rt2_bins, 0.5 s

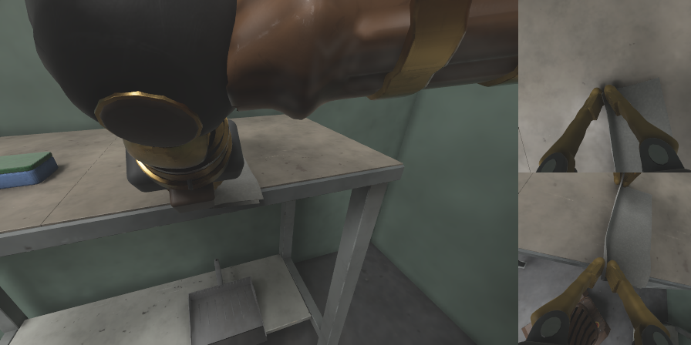R 342 227 875, 50 49 -71, 70 -71 0, 3. L 500 379 874, 30 30 -90, 70 -71 0, 2. Camera 169 43 1020, 78 42 -46, 47 -88 -1

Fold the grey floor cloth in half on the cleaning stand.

0 127 129 128 128 128 128 146 128 129 128 128 128 129 147
